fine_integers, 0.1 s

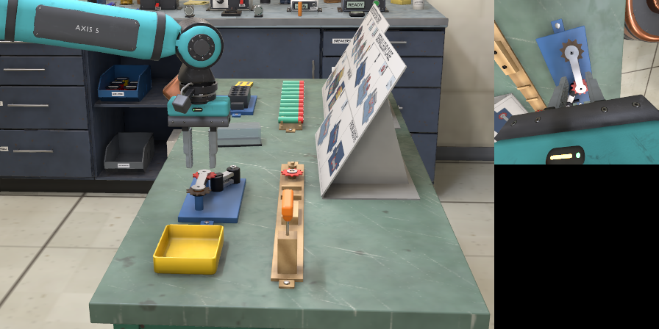R 608 170 93, 0 0 -100, -100 1 0, 33. Camera 786 -1182 556, -6 94 -33, 100 6 -1
60781,16955,9296,-22110,22318,1,3279

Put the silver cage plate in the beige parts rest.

60774,16958,8231,-22108,22317,3,3279
